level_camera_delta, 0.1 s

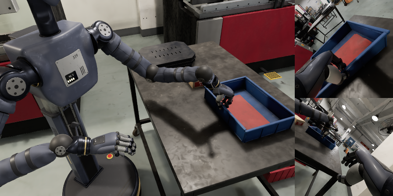R -125 622 497, 57 82 8, 80 -57 17, 36, tips 15 21 125, 21 72 125, 4 72 125, -12 73 121, -27 75 109. L 313 699 789, 1 100 0, -99 1 -12, 3, tips 17 -35 124, 20 -53 126, 5 -52 124, -13 -49 121, -27 -50 109. Camera 1616, -5 61 79, 100 8 0

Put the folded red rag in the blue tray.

R500500500500500500501t500500499i500500500m500501500l500500500 L506499501500501500497t500470487i499518492m500506497r501504499l500500500
